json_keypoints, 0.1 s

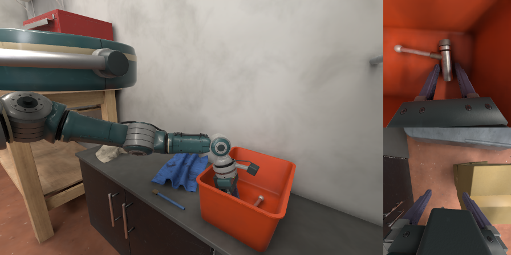R 295 23 117, 0 0 -100, 0 -100 0, 80. L 399 542 20, 34 6 -94, 16 -99 0, 39. Camera 508 107 433, -53 79 -31, 82 57 5
{"right": {"points": [294.5, 23.5, 237.4, 294.5, 73.5, 117.4, 294.6, -26.5, 117.4]}, "left": {"points": [358.1, 534.7, 132.7, 404.0, 512.2, 20.2, 394.7, 570.9, 20.3]}}

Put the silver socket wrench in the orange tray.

{"left": {"points": [356.5, 533.7, 169.7, 402.3, 511.2, 57.2, 393.1, 569.9, 57.3]}}
